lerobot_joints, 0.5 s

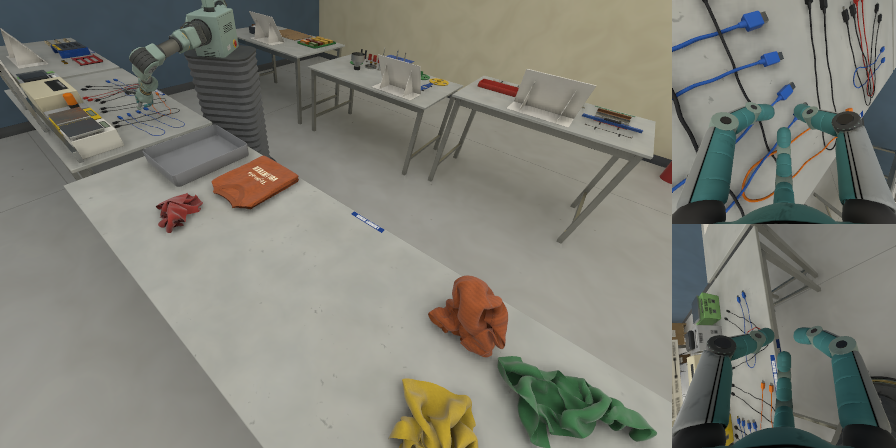R joints -64 110 45 135 47 -67 -73, 502 -334 224, 74 0 -67, -67 0 -74, 27, tips 0 -21 146, 19 11 147, -18 11 147. L joints 76 77 -119 123 14 -32 -97, 447 324 68, 65 -29 -71, 64 -29 71, 27, tips 0 22 146, 18 -11 146, -18 -11 147. Torso joints 435. Base. Camera -851 1981 845, 2 -70 -71, -100 -7 5
{"right_j1.pos": -63.9, "right_j2.pos": 110.3, "right_j3.pos": 45.0, "right_j4.pos": 135.0, "right_j5.pos": 47.5, "right_j6.pos": -66.7, "right_j7.pos": -73.4, "right_grip.pos": 19, "right_thumb_x.pos": 0.0, "right_thumb_y.pos": -21.4, "right_thumb_z.pos": 146.3, "right_index_x.pos": 18.6, "right_index_y.pos": 10.8, "right_index_z.pos": 146.8, "right_middle_x.pos": -18.4, "right_middle_y.pos": 10.9, "right_middle_z.pos": 146.8, "left_j1.pos": 75.9, "left_j2.pos": 76.5, "left_j3.pos": -119.3, "left_j4.pos": 123.1, "left_j5.pos": 13.5, "left_j6.pos": -32.3, "left_j7.pos": -96.7, "left_grip.pos": 19, "left_thumb_x.pos": 0.0, "left_thumb_y.pos": 21.6, "left_thumb_z.pos": 146.4, "left_index_x.pos": 18.1, "left_index_y.pos": -10.9, "left_index_z.pos": 146.2, "left_middle_x.pos": -18.3, "left_middle_y.pos": -10.6, "left_middle_z.pos": 146.8, "t1.pos": 435.1, "forward.pos": 0.0, "left.pos": 0.0, "turn_left.pos": 0.0}

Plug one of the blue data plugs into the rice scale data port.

{"right_j1.pos": -64.0, "right_j2.pos": 110.3, "right_j3.pos": 45.0, "right_j4.pos": 134.9, "right_j5.pos": 47.5, "right_j6.pos": -66.7, "right_j7.pos": -73.3, "right_grip.pos": 19, "right_thumb_x.pos": 0.0, "right_thumb_y.pos": -21.4, "right_thumb_z.pos": 146.3, "right_index_x.pos": 18.4, "right_index_y.pos": 10.3, "right_index_z.pos": 147.1, "right_middle_x.pos": -18.2, "right_middle_y.pos": 11.2, "right_middle_z.pos": 147.1, "left_j1.pos": 74.3, "left_j2.pos": 74.4, "left_j3.pos": -118.9, "left_j4.pos": 120.5, "left_j5.pos": 11.7, "left_j6.pos": -30.5, "left_j7.pos": -96.3, "left_grip.pos": 19, "left_thumb_x.pos": 0.0, "left_thumb_y.pos": 21.7, "left_thumb_z.pos": 146.4, "left_index_x.pos": 18.3, "left_index_y.pos": -11.1, "left_index_z.pos": 146.3, "left_middle_x.pos": -18.4, "left_middle_y.pos": -11.0, "left_middle_z.pos": 146.5, "t1.pos": 435.1, "forward.pos": 0.1, "left.pos": 0.0, "turn_left.pos": 0.0}
